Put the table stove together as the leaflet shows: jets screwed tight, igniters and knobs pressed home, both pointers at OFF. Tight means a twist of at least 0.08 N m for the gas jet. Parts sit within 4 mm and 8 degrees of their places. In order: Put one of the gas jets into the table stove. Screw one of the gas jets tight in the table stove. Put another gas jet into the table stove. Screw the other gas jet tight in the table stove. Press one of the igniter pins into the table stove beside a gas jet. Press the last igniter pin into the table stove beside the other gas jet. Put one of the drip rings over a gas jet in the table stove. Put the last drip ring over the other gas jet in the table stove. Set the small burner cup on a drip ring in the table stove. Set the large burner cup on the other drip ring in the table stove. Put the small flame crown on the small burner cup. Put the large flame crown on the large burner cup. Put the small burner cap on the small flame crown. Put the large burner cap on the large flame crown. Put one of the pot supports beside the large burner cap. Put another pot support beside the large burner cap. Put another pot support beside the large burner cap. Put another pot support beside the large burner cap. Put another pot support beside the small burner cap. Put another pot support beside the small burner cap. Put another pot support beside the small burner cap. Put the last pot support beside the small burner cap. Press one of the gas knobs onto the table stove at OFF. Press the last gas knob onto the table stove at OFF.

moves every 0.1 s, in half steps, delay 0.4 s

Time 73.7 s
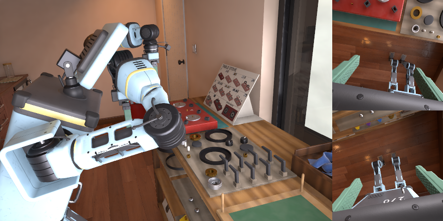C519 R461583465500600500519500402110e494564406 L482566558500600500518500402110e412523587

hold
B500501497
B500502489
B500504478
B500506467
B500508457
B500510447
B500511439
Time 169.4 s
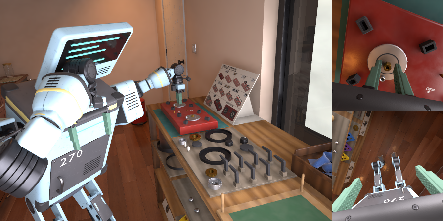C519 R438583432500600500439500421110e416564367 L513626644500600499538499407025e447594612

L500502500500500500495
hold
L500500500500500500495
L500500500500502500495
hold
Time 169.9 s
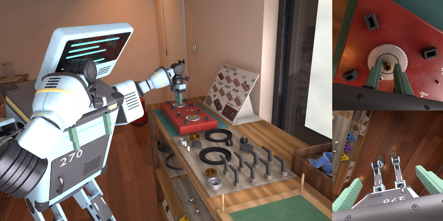C519 R438583432500600500439500421110e416564367 L513627644500600500546500411024e447594612

L499500498500500500495
hold
hold
hold
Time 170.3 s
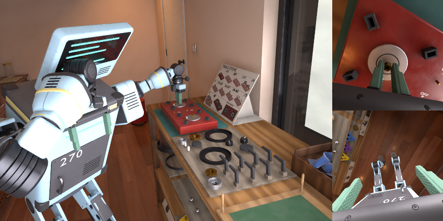C519 R438583432500600500439500421110e416564367 L513627644500600500546500411016e447594612

L500500500500500500505
hold
hold
hold
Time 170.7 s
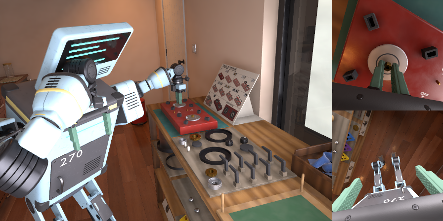C519 R438583432500600500439500421110e416564367 L513627644500600500546500411015e447594612

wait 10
L500500500500506500500
L500500500500520500500
L500500500500528500500
L500500500500530500505
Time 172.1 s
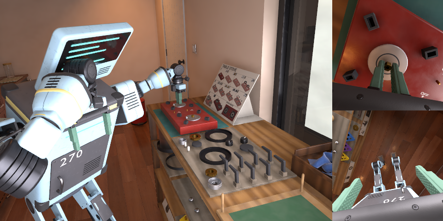C519 R438583432500600500439500421110e416564367 L513627644500600500546500411015e447594612

L500500500500532500500
L500500500500532500500
L500500500500530500500
L500500500500530500500
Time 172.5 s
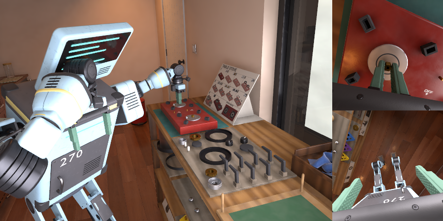C519 R438583432500600500439500421110e416564367 L513627644500600500532500405014e447594612

L500500500500532500500
L500500500500532500500
L500500500500530500500
L500500500500530500500
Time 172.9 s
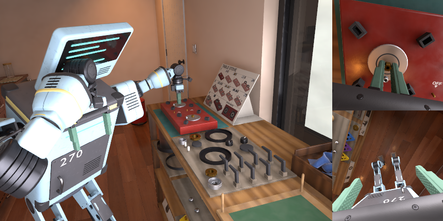C519 R438583432500600500439500421110e416564367 L513627644500600500510500400014e447593612

L500500500500530500500
L500500500500532500500
L500500500500532500500
L500500500500530500500
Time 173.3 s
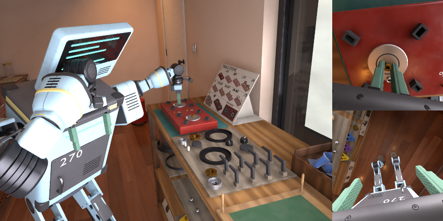C519 R438583432500600500439500421110e416564367 L513627644500600500486500401014e446593612

L500500500500530500500
L500500500500530500500
L500500500500524500500
L500500500500512500500
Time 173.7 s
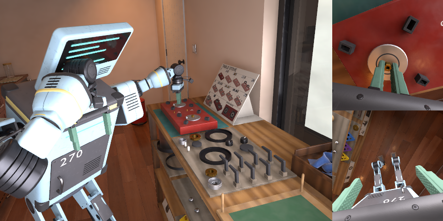C519 R438583432500600500439500421110e416564367 L513627644500600500464500407014e446592612

hold
hold
L500500500500518500500
L502500499500548500500
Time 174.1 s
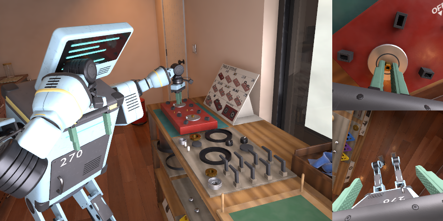C519 R438583432500600500439500421110e416564367 L513627644500600500447500415014e446592612

L502500499500570500500
L500500500500578500500
L500500500500578500500
L500500500500578500500
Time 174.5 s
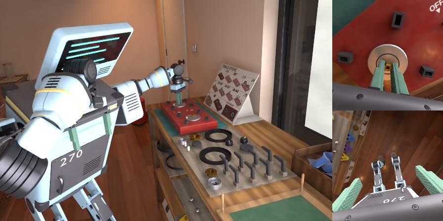C519 R438583432500600500439500421110e416564367 L513627644500600500438500421014e446591612

L502500499500578500500
L502500499500578500500
L502500499500578500500
L500500500500578500500
